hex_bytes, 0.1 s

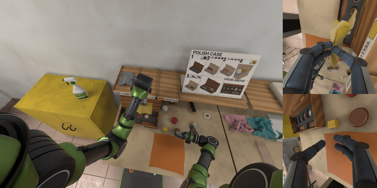R 265 881 270, -53 74 41, 76 63 -17, 19, tips 0 -18 145, 12 17 146, -12 17 146. L 15 640 396, -3 98 -20, 14 20 97, 0, tips 0 14 145, 12 -2 146, -12 -3 146. Base. Camera 1811, 0 80 59, 100 0 0

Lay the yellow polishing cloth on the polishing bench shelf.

800800800800800800D9C800800800800800800800800800800800800800800800FFF800800800800800800800800800800800800
